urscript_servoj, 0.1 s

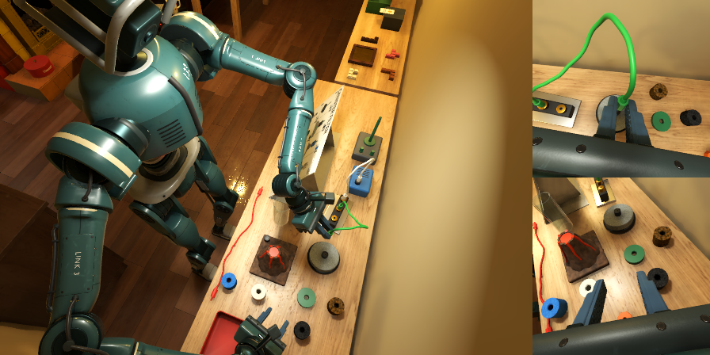R joints 59 65 -85 76 135 -52 -91, 488 -320 155, 20 68 -70, 96 -28 0, 44. L joints 81 6 -107 85 37 -65 91, 553 -58 203, 67 -10 -74, -15 -99 0, 13. Torso joints 496. Base. Camera 505 -407 996, -20 50 -85, 94 35 -1
servoj([1.0324, 1.1283, -1.4921, 1.3250, 2.3485, -0.9099, -1.5827]) # right
rq_move(153) # right
servoj([1.4118, 0.0978, -1.8710, 1.4826, 0.6439, -1.1430, 1.5872]) # left
rq_move(225) # left
set_torso([0.496])
set_base([0.000, 0.000, 0.0000])

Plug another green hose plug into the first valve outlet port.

servoj([1.0317, 1.1278, -1.4921, 1.3239, 2.3493, -0.9099, -1.5839]) # right
servoj([1.3508, 0.0554, -1.9161, 1.4016, 0.5425, -1.0980, 1.6558]) # left
rq_move(255) # left
